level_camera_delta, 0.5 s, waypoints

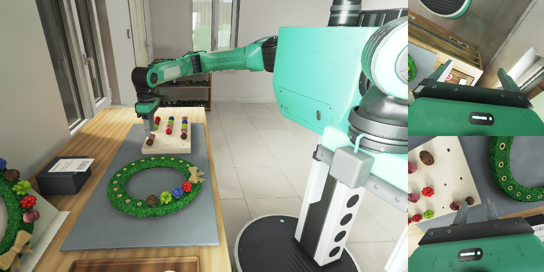R -210 374 832, 0 100 -1, -11 -1 -99, 39. L 193 232 225, 0 100 0, 35 0 -94, 110. Base. Camera 485, 0 43 90, 100 -1 0

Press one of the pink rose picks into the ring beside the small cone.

R485528575500507500500 L500500500 B500500500
